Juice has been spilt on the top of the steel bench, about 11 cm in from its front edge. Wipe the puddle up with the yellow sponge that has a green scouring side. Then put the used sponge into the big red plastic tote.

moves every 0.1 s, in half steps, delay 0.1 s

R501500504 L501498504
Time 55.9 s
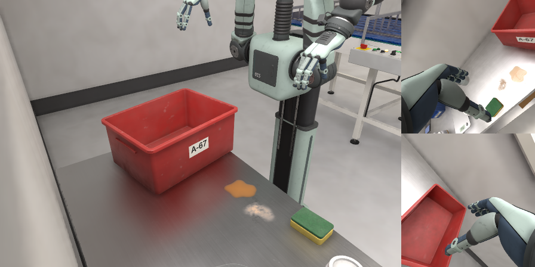C530 R495543502500600500415500448081t513490603i518589604m503589605r489590602e543523574 L567566432500600500585500552081t513510603i518411604m503411605r489410602e590517507

L500514494
L501540480500498500500
L504568465500494500500
L503584455500492500500e458522446
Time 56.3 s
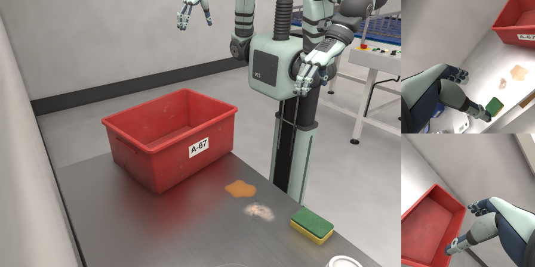C530 R496544502500600500415500448081t513490603i518589604m503589605r489590602e543523574 L567573427500600500584500554081t513510603i518411604m503411605r489410602e587518502

L503592452500494500500e453530435
L505594451498494501500e464532431
L505594451497492500500
L505592454497492500500
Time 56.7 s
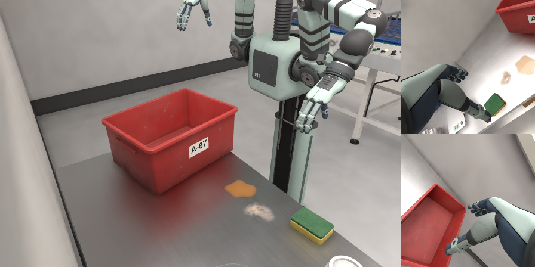C530 R495544502500600500415500448081t513490603i518589604m503589605r489590602e543523574 L568591418500600500582500557081t513510603i518411604m503411605r489410602e581523492

L504592456500494500500
L504594456500494500500
L503594455500494500500
L503596458497494500500
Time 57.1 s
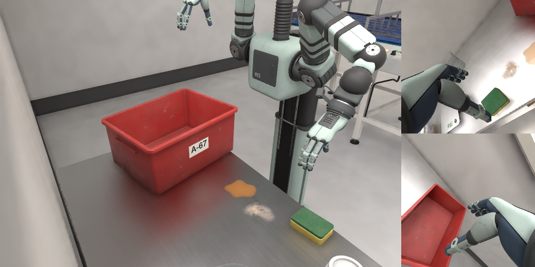C530 R496544502500600500415500448081t513490603i518589604m503589605r489590602e543522574 L568611408500600500579500561081t513510603i518411604m503411605r489410602e579530478

L501596462
L502596466
L503584476
L502568487
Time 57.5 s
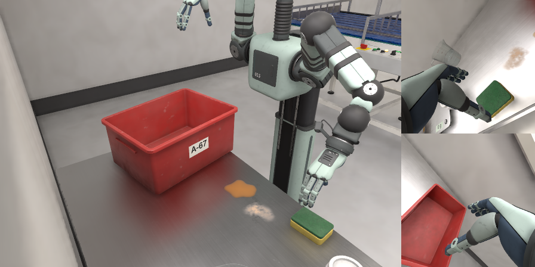C530 R495544502500600500415500448081t513490603i518589604m503589605r489590602e543522575 L569633399500600500578500563081t513510603i518411604m503411605r489410602e579544462

L503540497
L500514503
hold
hold
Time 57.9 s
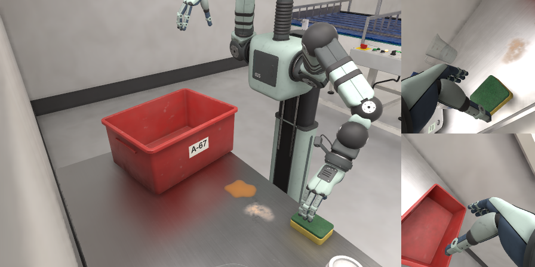C530 R496544502500600500415500448081t513490603i518589604m503589605r489590602e543522575 L569639398500600499578500563081t513510603i518411604m503411605r489410602e579548460

L503498503
hold
L501504502
L498526504
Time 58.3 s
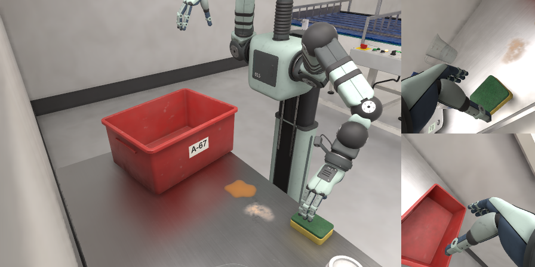C530 R495544502500600500415500448081t513490603i518589604m503589605r489590602e543522574 L569639398500600499578500563081t513510603i518411604m503411605r489410602e579548460

L500548506500498500500
L500560506
L500558503
R501498504 L500548503
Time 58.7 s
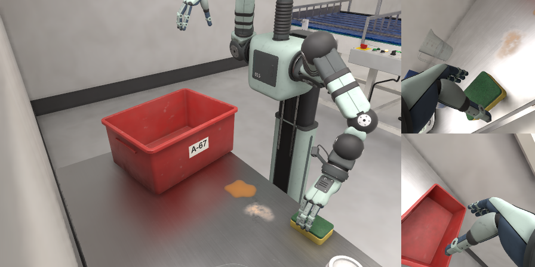C530 R495544502500600500415500448081t513490603i518589604m503589605r489590602e543522574 L569649398500600500577500563081t513510603i518411604m503411605r489410602e578552457

L503532503
L503514503
hold
hold
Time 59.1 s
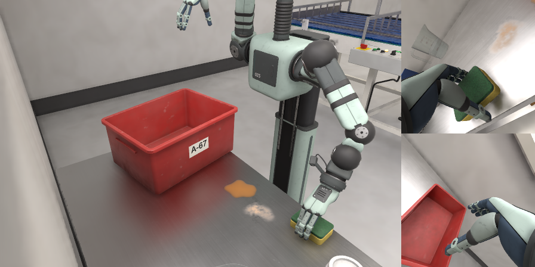C530 R495543502500600500415500448081t513490603i518589604m503589605r489590602e543522574 L569655398500600500577500563081t513510603i518411604m503411605r489410602e578557454

hold
hold
hold
L501496504
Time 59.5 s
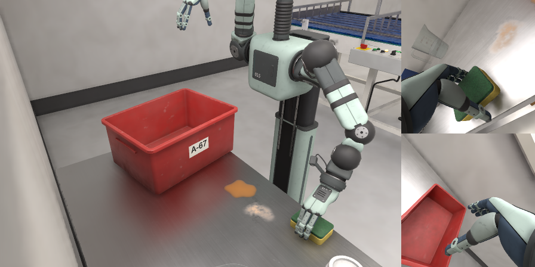C530 R495543502500600500415500448081t513490603i518589604m503589605r489590602e543522574 L569655398500600500577500563081t513510603i518411604m503411605r489410602e578557454

L501496507
hold
hold
hold
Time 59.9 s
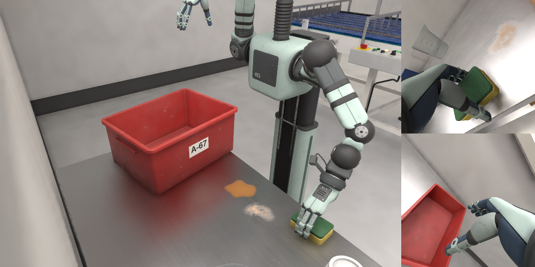C530 R495543502500600500415500448081t513490603i518589604m503589605r489590602e543522574 L569655398500600499577500563081t513510603i518411604m503411605r489410602e578557454

Lt500498501i500502501m500502500r500502500
Lt500495501i500505501m500506500r500506500
Lt500492501i500508501m500509500r500509500
Lt500490500i500510500m500510500r500510500
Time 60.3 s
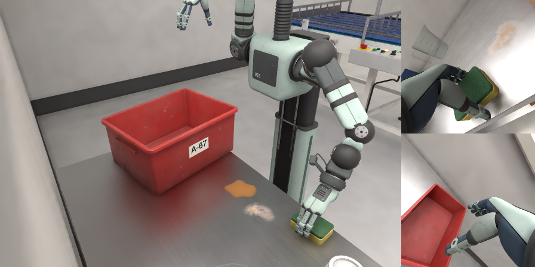C530 R495543502500600500415500448081t513490603i518589604m503589605r489590602e543522574 L569655398500600500577500563079t513507604i518415605m503415605r490414602e578557454

Lt500490500i500510500m500510500r500510500
Lt500489500i500510500m500511500r500510500
Lt500496500i500502500m500502500r500506500
Lt500491500i500504500m500502500r500505500
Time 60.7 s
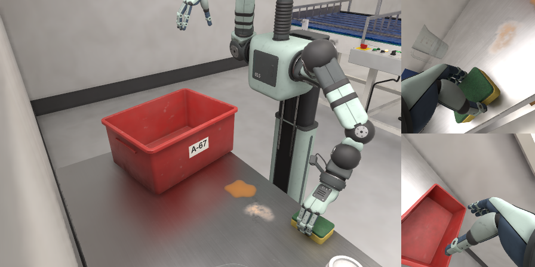C530 R495543502500600500415500448081t513490603i518589604m503589605r489590602e543522574 L569655398500600500577500563058t513497604i518427605m503427605r490427602e578557454

Lt500486500i500507500m500503500r500505500
Lr500504500
L500492503t500488500i500507500m500504500r500505500
L495476510500502500500t500489499i500507500m500504500r500505500
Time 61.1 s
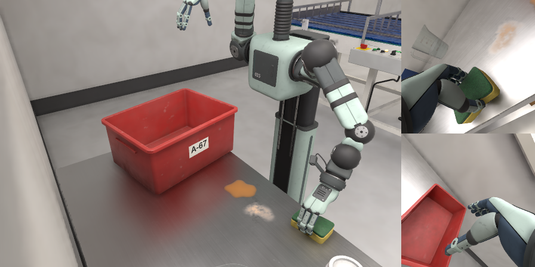C530 R495543502500600500415500448081t513490603i518589604m503589605r489590602e543522574 L569655398500600500577500563049t513490605i518429606m503428605r489429602e578557454

L486456517500504500500i500507499m500504499r500506500
L468438533500508500500m500504499
L453436549500510500500t499493499r500506500
L439452567500510500500t499495499i500504500
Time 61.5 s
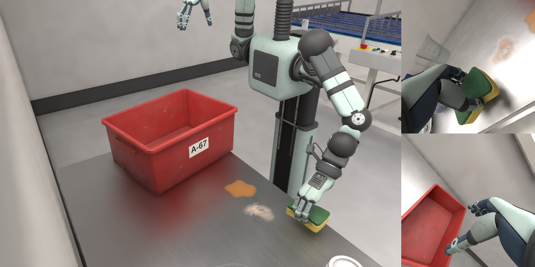C530 R496543502500600500415500448081t513490603i518589604m503589605r489590602e543522575 L564646403500600500580500560043t514488605i517432605m503432605r489433603e576551458

L430472577500510500500t499496499i500503500m500502500
L425488581500510500500t499497499i500502500
L427498580500510500500t499496500m500501500
L427502580500510500500t499496500i500501500
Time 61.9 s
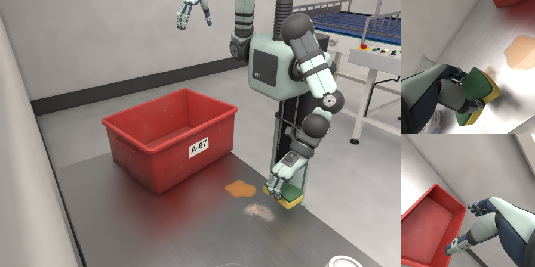C530 R495543502500600500415500448081t513490603i518589604m503589605r489590602e543522574 L550641418500600499584500555046t514491604i517432605m503433605r489435603e566543471

L428506579500510500500t499496500
L433518572500508500500
L442530561e451522541
L457540545e457530524
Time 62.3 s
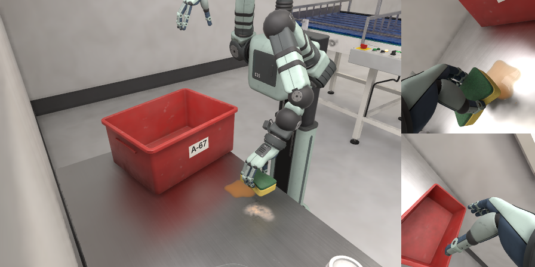C530 R495543502500600500415500448081t513490603i518589604m503589605r489590602e544523574 L535644433500600499587500549048t513492604i517431605m503433605r489435603e557542482

L473540529t499495500e468530509
L488524516501500502500e483520502
Le494508500
hold
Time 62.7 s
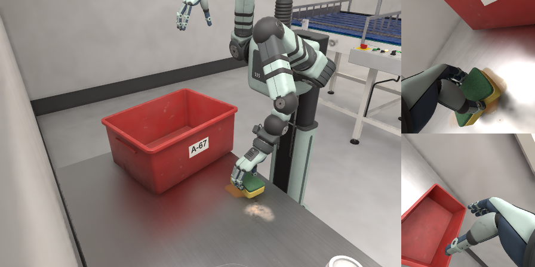C530 R495544502500600500415500448081t513490603i518589604m503589605r489590602e544522574 L530650438500600500587500549049t513493604i517431605m503433605r489435603e550547486

hold
L511512512
L521526521
L526528533
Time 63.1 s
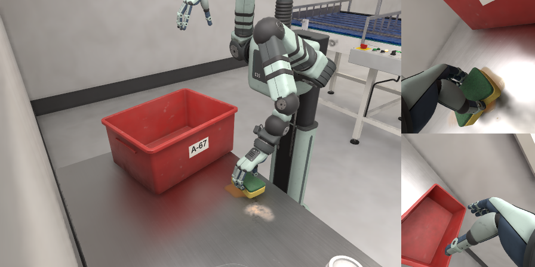C530 R495543502500600500415500448081t513490603i518589604m503589605r489590602e544523574 L531652440500600500587500549049t513493604i517431605m503433605r489435603e550548485

L521520540
L500510540
L475502532
L455500515t500495500
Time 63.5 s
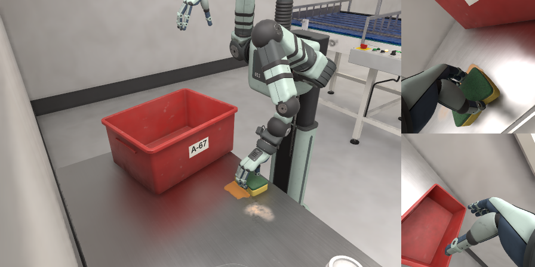C530 R496543502500600500415500448081t513490603i518589604m503589605r489590602e544523574 L533656446500600500587500549049t513493604i517431605m503433605r489435603e548549486

L446500496
L449500481
L454502471
L461500462
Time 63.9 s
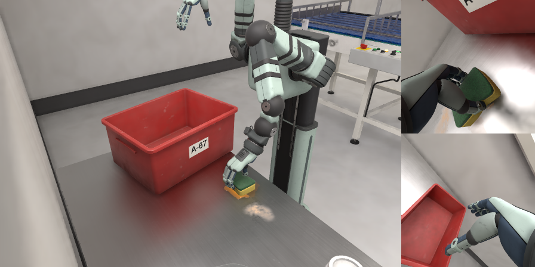C530 R495544502500600500415500448081t513490603i518589604m503589605r489590602e544523574 L523656445500600500587500549049t513494604i517431605m503433605r489435603e545551491

L473498457
L500498463t499494500
L527500473
L546500489
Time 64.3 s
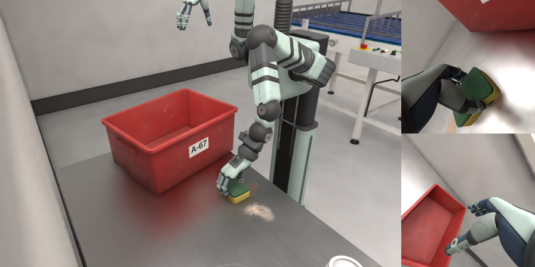C530 R495544502500600500415500448081t513490603i518589604m503589605r489590602e544523574 L519656437500600500587500549049t514494604i517431605m503433605r489435603e545553487

L553498506e508498488
L555498524e506492498
L550500533
L541500541
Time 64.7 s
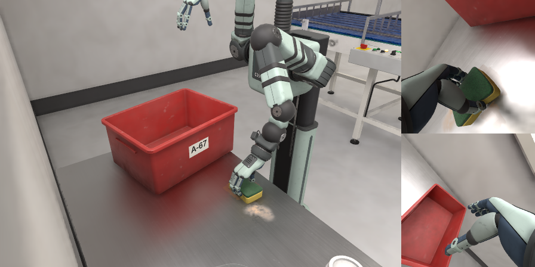C530 R496543502500600500415500448081t513490603i518589604m503589605r489590602e544523574 L530656438500600500587500549049t513493604i517431605m503433605r489435603e548552484

L528500544
L500500540
L473500527
L454498508
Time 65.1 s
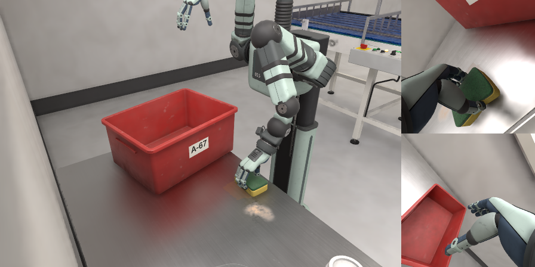C530 R496543502500600500415500448081t513490603i518589604m503589605r489590602e544523574 L533656446500600500587500549049t513493604i517431605m503433605r489435603e548550486

L451498490
L460498476
L474492470
L487476479500502500500
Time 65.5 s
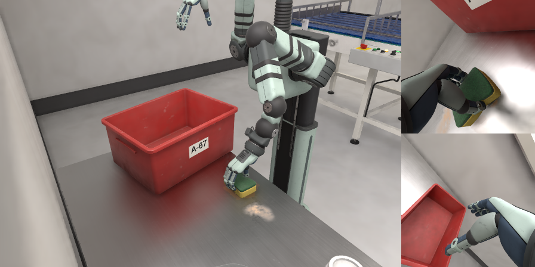C530 R495544502500600500415500448081t513490603i518589604m503589605r489590602e544523574 L524656443500600500587500549049t513493604i517431605m503433605r489435603e545551490

L495454494498506501500
L492424509498512501500
L485402516499516498500e523450538
L482390516499518498500e527448543
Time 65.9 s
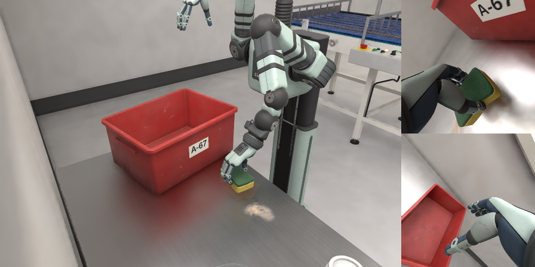C530 R495543502500600500415500448081t513490603i518589604m503589605r489590602e544523574 L522645441500600500590500544049t513493604i517431605m503433605r489435603e548546491

L479390516500520500500e534450536
L473392518500518500500e549446526
L466396522500518500500e548452527
L454402530500518500500
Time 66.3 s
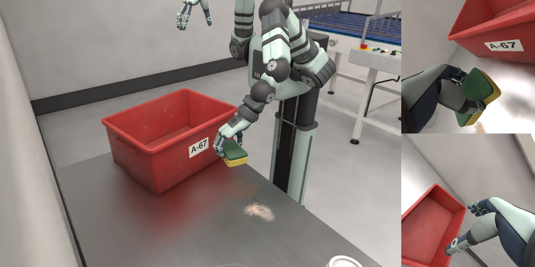C530 R495543502500600500415500448081t513490603i518589604m503589605r489590602e544523574 L516622445500600500595500532049t513493604i517431605m503433605r489435603e556535500

L445412535500518500500
L442432537500516500500
L450454533500514500500
L469476519
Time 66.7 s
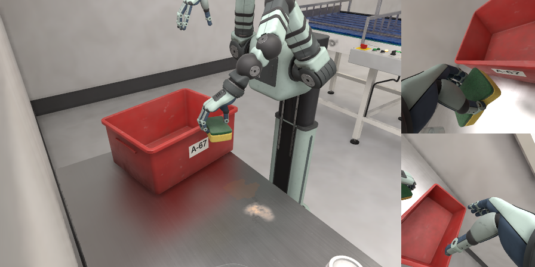C530 R495543502500600500415500448081t513490603i518589604m503589605r489590602e544523574 L505606451500600500598500520049t513493604i517431605m503433605r489435603e561529506

hold
hold
hold
hold
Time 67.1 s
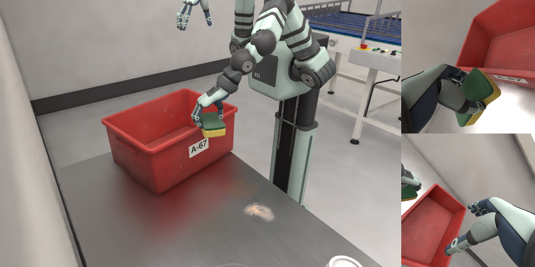C530 R495543502500600500415500448081t513490603i518589604m503589605r489590602e544523574 L503604452500600500598500518049t513493604i517431605m503433605r489435603e561529506

hold
L478490517500506500500
L453480531500510500500
L426480546500514500500e490508495
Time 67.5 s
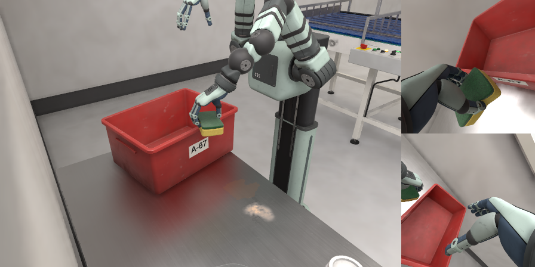C530 R496543502500600500415500448081t513490603i518589604m503589605r489590602e544523574 L500603454500600500599500515049t513493604i517431605m503433605r489435603e561529506

L410486555500518500500e482514489
L403494559500520500500e476522481
L403504559498518501500e469530479
L404518557500518503500
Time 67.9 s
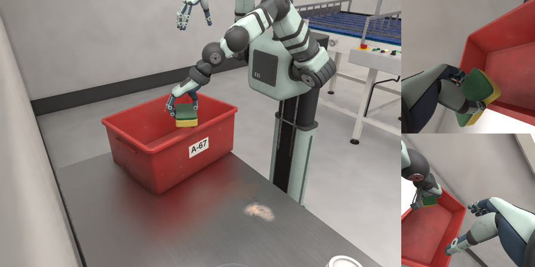C530 R495543502500600500415500448081t513490603i518589604m503589605r489590602e544522574 L481601465501600500600499503049t513493604i517431605m503433605r489435603e557532505

L408532556500518503500
L420552551500512500500
L430570545500506500500
L447588533e457560490
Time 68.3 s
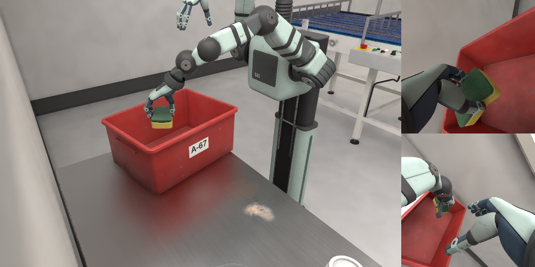C530 R495543502500600500415500448081t513490603i518589604m503589605r489590602e544523574 L463610475501600500600499493049t513493604i517431605m503433605r489435603e548542502

L462600523e464558483
L476606515e469558482
L485608513e471560482
L489596512e477556483
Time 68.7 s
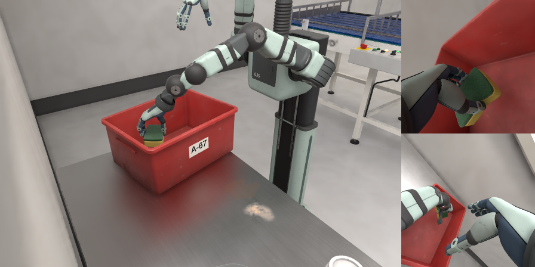C530 R495543502500600500415500448081t513490603i518589604m503589605r489590602e544522574 L455631480501600500600499492049t513493604i517431605m503433605r489435603e540553499

L492580509e481552485
L495562507
L498552504
L498544504
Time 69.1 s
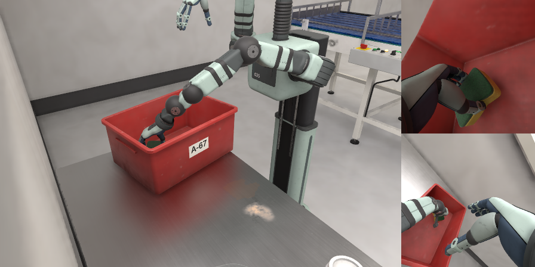C530 R495543502500600500415500448081t513490603i518589604m503589605r489590602e544523574 L453647481500600500600500492049t513493604i517431605m503433605r489435603e536563497

L501538504
L503522503
hold
hold
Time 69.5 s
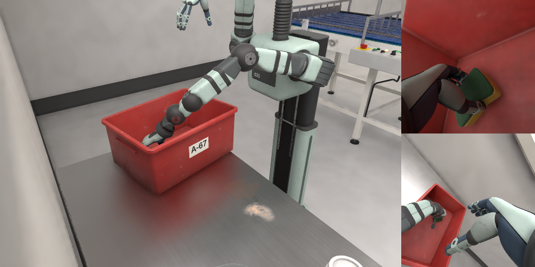C530 R495543502500600500415500448081t513490603i518589604m503589605r489590602e544523574 L452654481500600500600500492049t513493604i517431605m503433605r489435603e535569496

hold
hold
Lm500500501
Lt499499501i500497501m500495501r500497500
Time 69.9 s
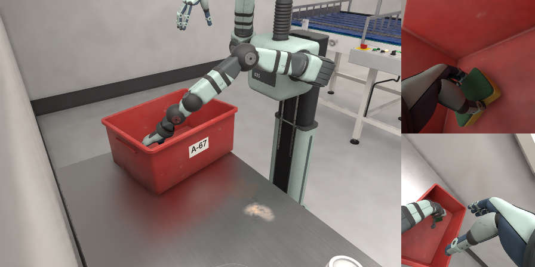C530 R495543502500600500415500448081t513490603i518589604m503589605r489590602e544523574 L453654481500600500600500492049t513493604i517431605m503432605r489435603e535569496

Lt499508501i500489501m500487501r500486500
Lt500513500i500484500m500482500r501482500
Lt500512498m500486499r501482499
Li500493499r500490499
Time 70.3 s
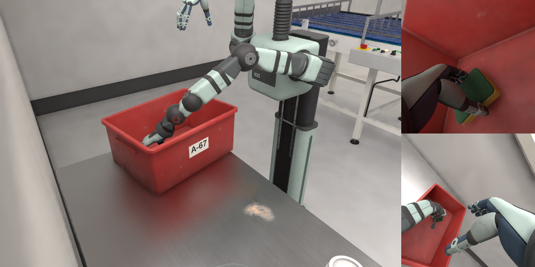C530 R495543502500600500415500448081t513490603i518589604m503589605r489590602e544523574 L453654481500600500600500492075t512504605i517416606m503417606r489419603e535569496

L501496502t500502499
L501478502
L501456502
L503428503
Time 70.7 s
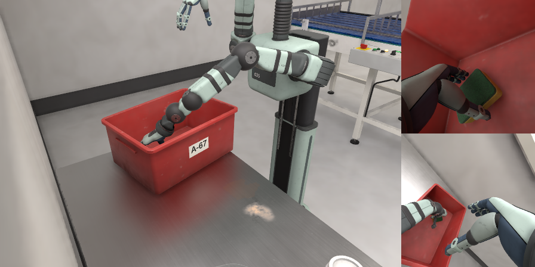C530 R495544502500600500415500448081t513490603i518589604m503589605r489590602e544523574 L452650481500600500600500492081t513508604i518413605m503413605r489412602e535566497

L505410503
L508398503
L511398504
L514396507
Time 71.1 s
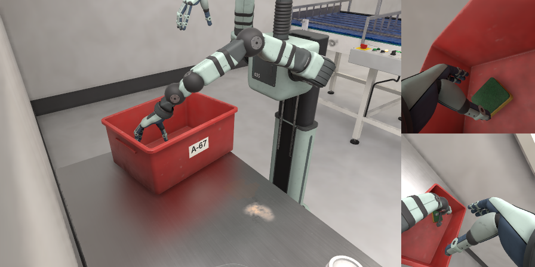C530 R495543502500600500415500448081t513490603i518589604m503589605r489590602e544523574 L453633481500600500600500492081t513508604i518413605m503413605r489412602e539557498

L518396505
L522398507
L526400509
L526416509
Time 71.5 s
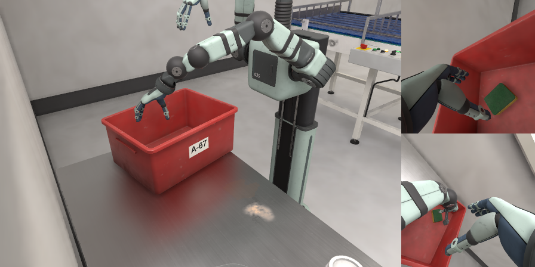C530 R495543502500600500415500448081t513490603i518589604m503589605r489590602e544523574 L457612482500600500600500492081t513508604i518413605m503413605r489412602e546545500

L521436506
L512464505
hold
hold
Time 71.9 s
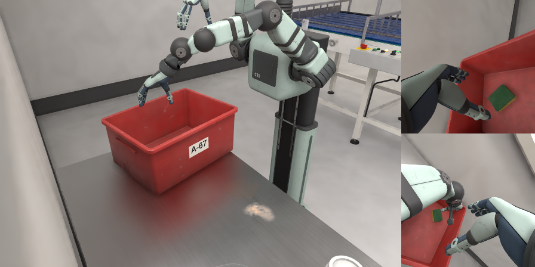C530 R496543502500600500415500448081t513490603i518589604m503589605r489590602e544523574 L460600483500600500600500492081t513508604i518413605m503413605r489412602e551538502

hold
hold
hold
hold
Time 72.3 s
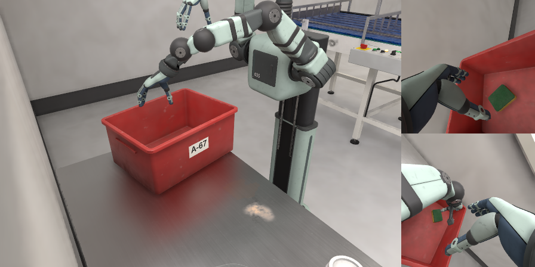C530 R495543502500600500415500448081t513490603i518589604m503589605r489590602e544523574 L460600483500600500600500492081t513508604i518413605m503413605r489412602e551538502

L504500502
hold
hold
hold
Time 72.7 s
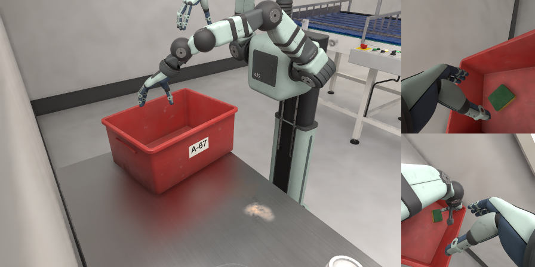C530 R495543502500600500415500448081t513490603i518589604m503589605r489590602e544523574 L460601483500600500600500492081t513508604i518413605m503413605r489412602e551538502

hold
hold
hold
hold
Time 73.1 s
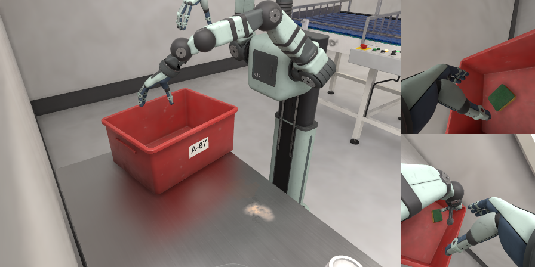C530 R495543502500600500415500448081t513490603i518589604m503589605r489590602e544523574 L460601483500600500600500492081t513508604i518413605m503413605r489412602e551538502

hold
hold
hold
hold
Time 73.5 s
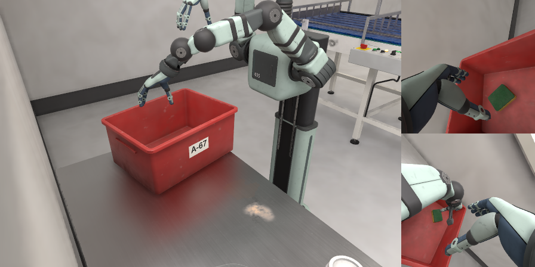C530 R495543502500600500415500448081t513490603i518589604m503589605r489590602e544523574 L460601483500600500600500492081t513508604i518413605m503413605r489412602e551538502

hold
hold
hold
hold
